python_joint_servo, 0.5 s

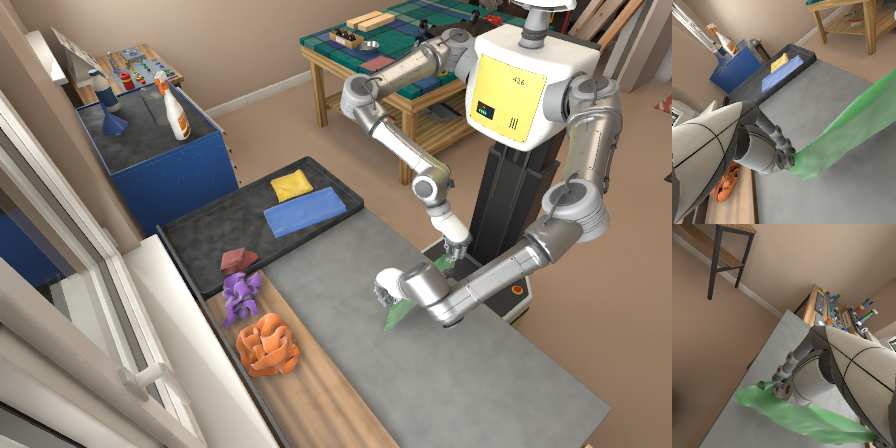R joints 86 23 -98 108 64 -30 24, 481 183 163, -1 1 -100, -1 100 1, 0, tips 16 36 134, 24 50 134, 7 51 136, -11 52 131. L joints 77 45 -103 52 -27 57 85, 720 189 163, 0 1 -100, -1 100 1, 0, tips 17 -43 135, 25 -55 136, 7 -55 135, -11 -52 132. Torso joints 792. Base. Camera 1138 607 1061, -37 -59 -72, -81 59 -7
right.servo_j([1.503, 0.398, -1.716, 1.877, 1.112, -0.532, 0.425])
right.gripper.move(0.000)
right.move_thumb(0.016, 0.036, 0.134)
right.move_index(0.024, 0.050, 0.134)
right.move_middle(0.007, 0.051, 0.136)
right.move_ring(-0.011, 0.052, 0.131)
left.servo_j([1.346, 0.793, -1.799, 0.913, -0.474, 0.995, 1.486])
left.gripper.move(0.000)
left.move_thumb(0.017, -0.043, 0.135)
left.move_index(0.025, -0.055, 0.136)
left.move_middle(0.007, -0.055, 0.135)
left.move_ring(-0.011, -0.052, 0.132)
torso.move(0.792)
base.move(0.000, 0.000, 0.000)

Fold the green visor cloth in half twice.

right.servo_j([1.495, 0.281, -1.710, 1.758, 1.102, -0.510, 0.439])
right.move_thumb(0.018, 0.057, 0.127)
right.move_index(0.022, 0.041, 0.130)
right.move_middle(0.006, 0.044, 0.132)
left.servo_j([1.318, 0.825, -1.805, 0.863, -0.476, 1.051, 1.429])
left.move_thumb(0.020, -0.065, 0.126)
left.move_index(0.022, -0.041, 0.130)
left.move_middle(0.006, -0.048, 0.132)
torso.move(0.786)
